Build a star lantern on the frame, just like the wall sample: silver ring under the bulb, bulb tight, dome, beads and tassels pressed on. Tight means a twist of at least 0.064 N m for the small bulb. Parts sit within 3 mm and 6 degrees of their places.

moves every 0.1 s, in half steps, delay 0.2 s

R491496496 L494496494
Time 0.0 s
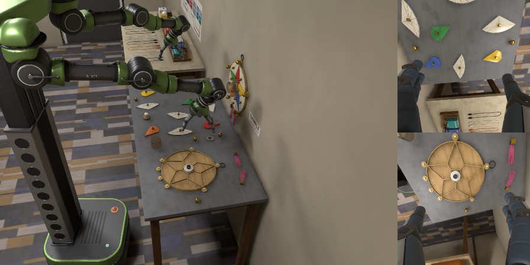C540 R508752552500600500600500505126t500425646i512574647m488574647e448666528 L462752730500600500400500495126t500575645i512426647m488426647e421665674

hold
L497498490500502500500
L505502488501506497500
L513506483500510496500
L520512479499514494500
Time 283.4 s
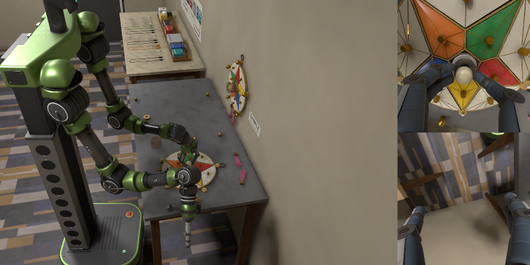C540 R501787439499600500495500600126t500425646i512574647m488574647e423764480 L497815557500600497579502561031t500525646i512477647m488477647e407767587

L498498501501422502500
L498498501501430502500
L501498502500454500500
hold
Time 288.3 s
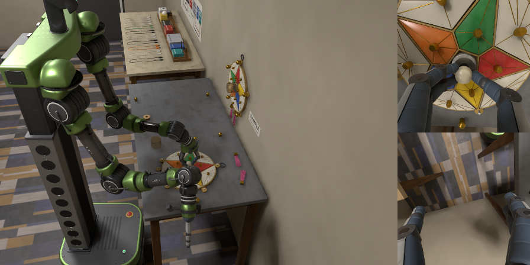C540 R501787439499600500495500600126t500425646i512574647m488574647e423764480 L498815557499600497599501517021t500521645i512483646m488483647e402769591

Lt500502500i500498500m500498500
Lt500503500i500497500m500497500
Lt500504500i500496500m500496500
Li500496500
Lt500501500i500496500m500495500
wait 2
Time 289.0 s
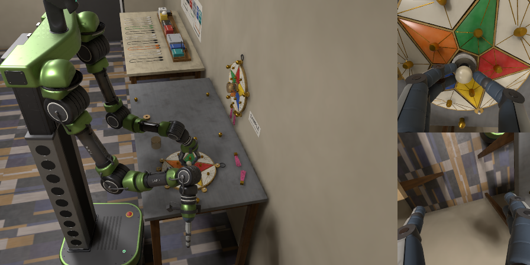C540 R500787439499600500495500600126t500425646i512574647m488574647e423764480 L498815557499600497599501517029t500525646i512479646m488480647e402769591

hold
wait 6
L498498501500492500500
L498500501500470500500
L498500501501446502500
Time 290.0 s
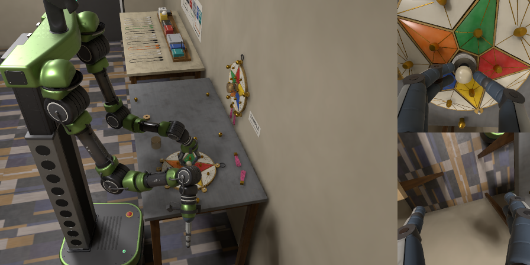C540 R500787439499600500495500600126t500425646i512574647m488574647e423764480 L498815557499600497599501517031t500525645i512477646m488476647e402769591

L498500501501430502500
L498498501501424502500
L499496503500422500500
L497498502501422502500
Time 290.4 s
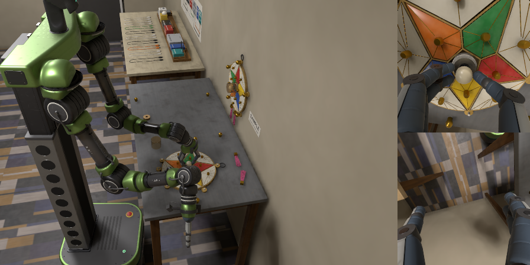C540 R500787439499600500495500600126t500425646i512574647m488574647e423764480 L498815557499600497588502547031t500524645i512477646m488476647e406767588

L498498501501422502500
L498498501501422502500
L498498501501430502500
L499498503501454502500
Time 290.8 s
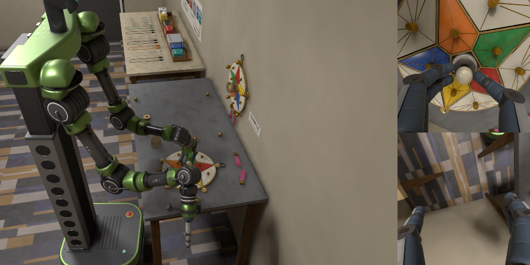C540 R500787439500600500495500600126t500425646i512574647m488574647e423764480 L498815557500600497558503582031t500524645i512477646m488476647e412765584

hold
hold
hold
hold
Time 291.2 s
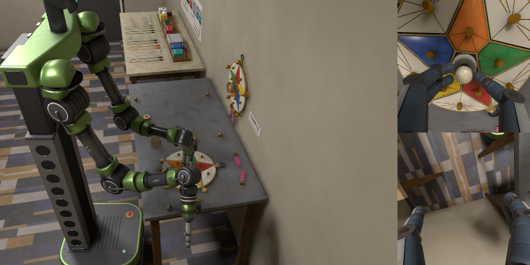C540 R501787439499600500495500600126t500425646i512574647m488574647e423764480 L498815557500600498535502594031t500524645i512477646m488476647e415763582

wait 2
Lt500495500i500505500m500505500
L498498501
Lt500495500m500505500
Lt500499500i500505500m500505500
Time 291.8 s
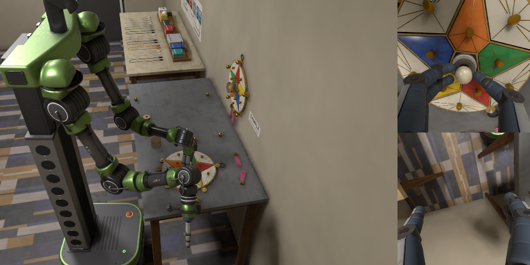C540 R501787439499600500495500600126t500425646i512574647m488574647e423764480 L498815557499600498535502594025t500522646i512480646m488479647e415763582

Lt500501500i500505500m500505500
Lm500505500
Lt500498500i500501500m500501500
Lt500494499i500502499m500503499
Lt500491497i500504498m500504498
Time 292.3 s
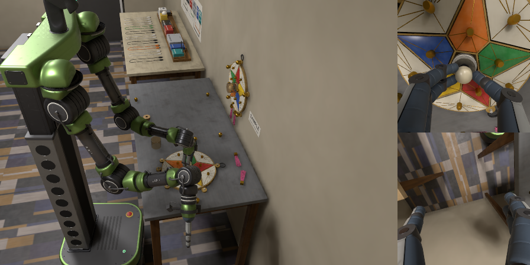C540 R500787439499600500495500600126t500425646i512574647m488574647e423764480 L498815557500600498535502594021t500521646i512483647m488484647e415763582

hold
Lt500492497i500505498m500505498
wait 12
L498498501499508498500
L498498501499530498500
L497498499499554498500
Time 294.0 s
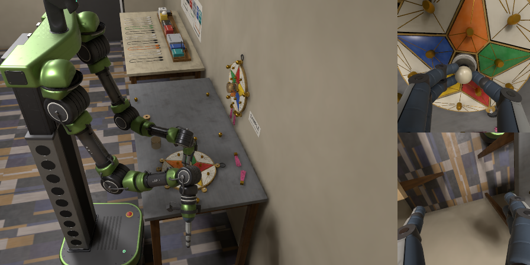C540 R501787439499600500495500600126t500425646i512574647m488574647e423764480 L498815557500600497536503593020t500520645i512483646m488484647e415763582

L498498501499570498500
L498498501499576498500
L497498502501578497500
L497500502501578497500
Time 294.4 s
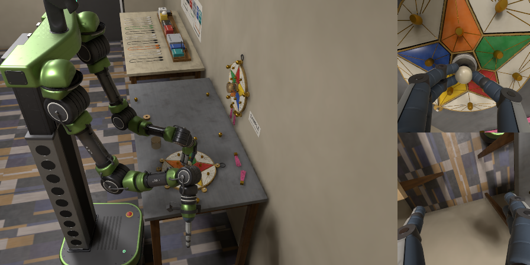C540 R500787439499600500495500600126t500425646i512574647m488574647e423764480 L498815557499600497566503575020t500520645i512484646m488484646e410766585

L498500501501578497500
L498500501499578498500
L498498501498570497500
L497498502498546497500
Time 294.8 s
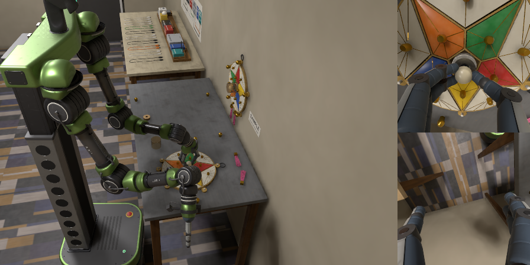C540 R500787439499600500495500600126t500425646i512574647m488574647e423764480 L498815557498600498593502536019t500520645i512484646m488484646e405768589

hold
hold
hold
Lt500493498
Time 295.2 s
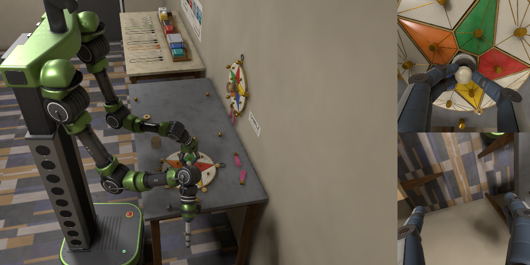C540 R501787439499600500495500600126t500425646i512574647m488574647e423764480 L498815557499600498599501517019t500520645i512484646m488484646e402769591

Lt500497499i500502499m500502499
Lt500501500i500499500m500499500
Lt500502500i500498500m500498500
Lt500503500i500497500m500497500
Lt500504500i500496500m500496500
Lt500503500
Lt500501500i500496500m500495500
hold
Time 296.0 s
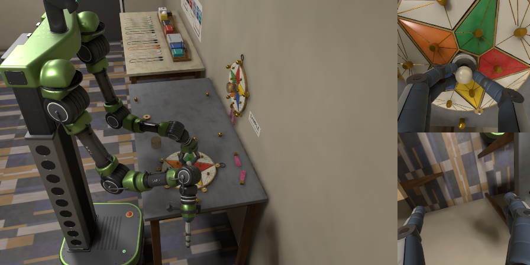C540 R500787439499600500495500600126t500425646i512574647m488574647e423764480 L498815557499600498599501517027t500524645i512480646m488481646e402769591

hold
hold
hold
hold
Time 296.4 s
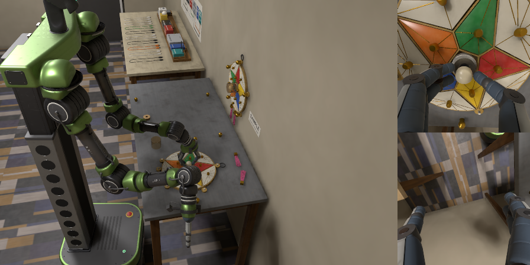C540 R500787439499600500495500600126t500425646i512574647m488574647e423764480 L498815557499600498599501517031t500525645i512477646m488476647e402769591

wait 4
L498498501500492500500
L498498501500470500500
L498500501501446502500
L498500501501430502500
L498500501501424502500
L501498502500422500500
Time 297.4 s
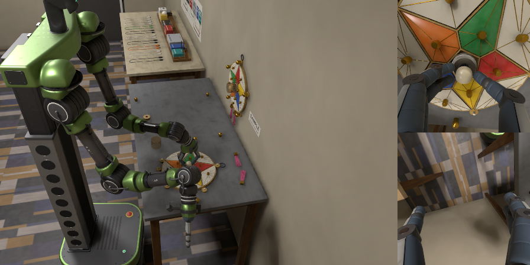C540 R500787439499600500495500600126t500425646i512574647m488574647e423764480 L497815557499600498593502536031t500525645i512477646m488476647e405768589

L498498501501422502500
L498496501501422502500
L498498501501422502500
L498498501501430502500
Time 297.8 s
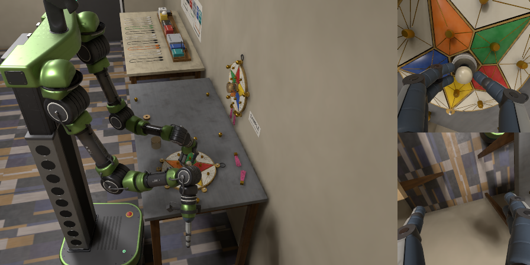C540 R501787439499600500495500600126t500425646i512574647m488574647e423764480 L498815557500600497562502578031t500525645i512477646m488476647e410766585

L499498503500454500500
hold
hold
hold
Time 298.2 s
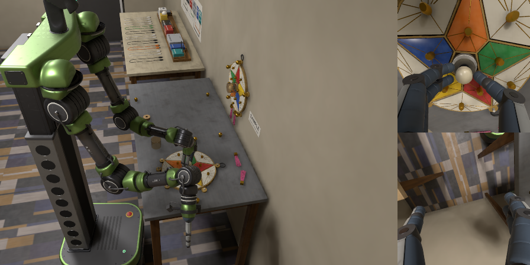C540 R501787439499600500495500600126t500425646i512574647m488574647e423764480 L498815557500600498536502593031t500525645i512477646m488476647e415763582

hold
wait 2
Lt500495500i500504500m500505500
hold
Lt500495500
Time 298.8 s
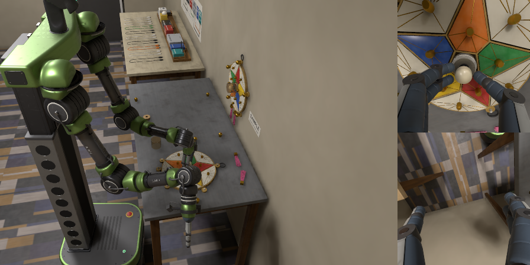C540 R501787439499600500495500600126t500425646i512574647m488574647e423764480 L498815557500600498535502594030t500524645i512477646m488477647e415763582

Lt500498500i500504500m500505500
Lt500501500i500504500m500505500
Lt500501500i500504500m500505500
Li500504500m500500499
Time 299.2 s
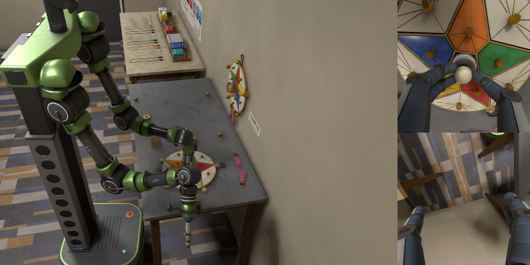C540 R500787439499600500495500600126t500425646i512574647m488574647e423764480 L498815557500600497535502594022t500522646i512483646m488483647e415763582

Lt500496499i500501500m500502499
Lt500492498i500503499m500504499
Lt500493498i500502499m500504499
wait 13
L498498501500508500500
L497498499500530500500
L497500499500554500500
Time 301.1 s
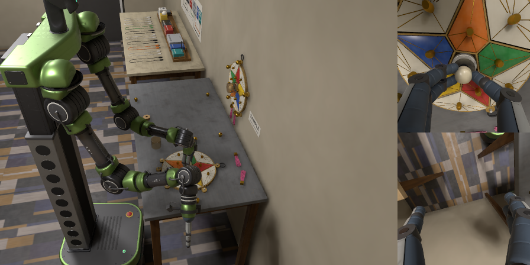C540 R501787439499600500495500600126t500425646i512574647m488574647e423764480 L498815557500600497535502594020t500520645i512483646m488484647e415763583

L496500500499570498500
L497498502499576498500t500494498i500503499
L497498502499578498500t500493498m500504499
L498500501501578497500i500504499
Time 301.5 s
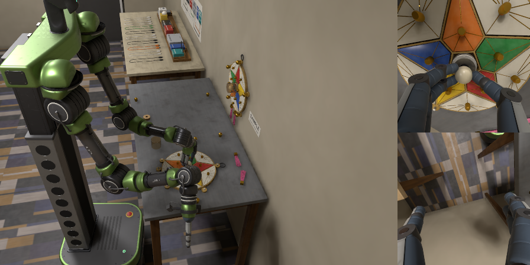C540 R501787439499600500495500600126t500425646i512574647m488574647e423764480 L498815557499600497562502579020t500520645i512483646m488484646e410766585

L498500501500578496500
L497500502498578497500t500493498
L497498502499570498500
L498498501499548498500i500503499
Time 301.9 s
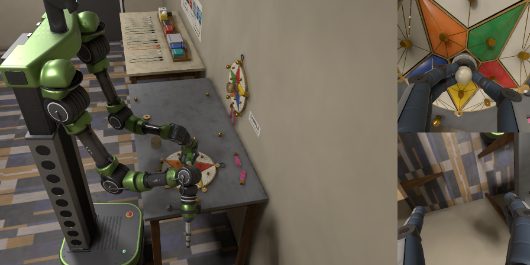C540 R500787439499600500495500600126t500425646i512574647m488574647e423764480 L498815557499600498591502542020t500520645i512483646m488484646e404768589

hold
hold
Lt500495498i500502499m500503499
hold
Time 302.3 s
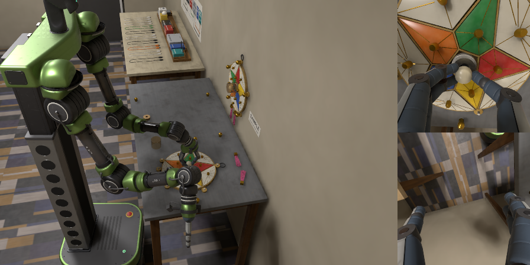C540 R501787439499600500495500600126t500425646i512574647m488574647e423764480 L498815557499600498599501517020t500520645i512483646m488484646e402769591

Lt500497499i500501499m500502499
Lt500499500i500501500m500501500
Lt500501500i500499500m500499500
Lt500502500i500498500m500498500
Lt500504500i500496500m500496500
Lt500504500i500496500m500496500
Lt500503500i500496500m500495500
Lt500501500i500497500m500496500
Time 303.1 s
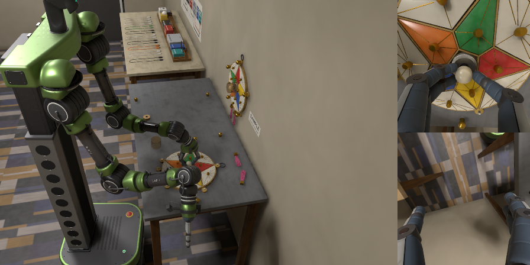C540 R500787439499600500495500600126t500425646i512574647m488574647e423764480 L498815557499600498599501517027t500524646i512480646m488481647e402769591

Lt500499500
Lt500499500
hold
hold
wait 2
